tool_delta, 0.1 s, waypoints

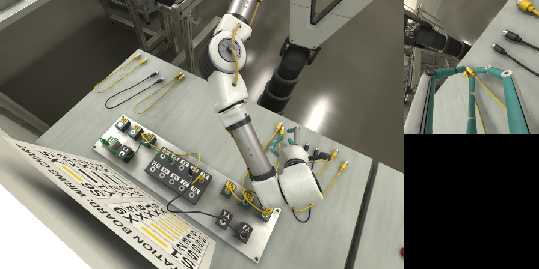R 297 650 319, 25 61 75, -19 79 -58, 22, tips 0 -22 199, 13 8 199, -13 8 200. Base. Camera 688, -2 89 46, 100 2 0

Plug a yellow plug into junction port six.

R489502523499500500500t500501500i499499500m501500500 B501499500
